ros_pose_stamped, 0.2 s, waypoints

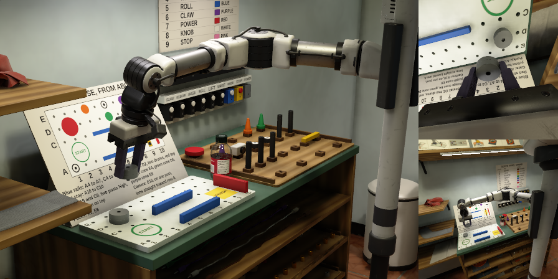R 442 621 121, 21 10 -97, -43 90 0, 43. Base. Camera -830 1109 568, 85 -46 -27, -48 -88 1
pose: {position: {x: 0.4422, y: 0.6208, z: 0.1212}, orientation: {x: -0.221, y: 0.968, z: 0.025, w: 0.116}}
gripper: {position: 0.0430}
base: {forward: 0.0000, left: 0.0000, turn_left: 0.000}

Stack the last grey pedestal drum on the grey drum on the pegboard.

pose: {position: {x: 0.4246, y: 0.6428, z: 0.0942}, orientation: {x: -0.220, y: 0.968, z: 0.029, w: 0.116}}
gripper: {position: 0.0330}
base: {forward: 0.0004, left: 0.0004, turn_left: 0.000}
